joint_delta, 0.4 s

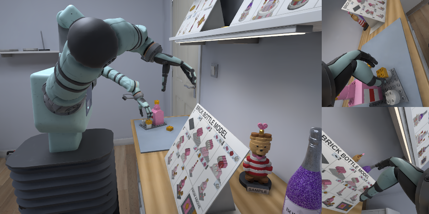R joints 122 87 -80 135 -148 124 -142, 413 -264 383, 16 -27 -95, 93 -27 24, 81, tips 13 -10 103, 18 89 104, 3 89 105. L joints 22 96 -36 131 90 -38 0, 368 286 93, 9 6 -99, -58 81 -1, 45, tips 13 -10 105, 17 -68 105, 3 -68 105. Torso joints 270. Base. Camera 228 -883 504, 19 94 -29, 98 -20 -2

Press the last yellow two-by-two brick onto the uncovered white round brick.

Rt500500500 L529409505551291335902501t500500500i500500500m500500500 B500500500
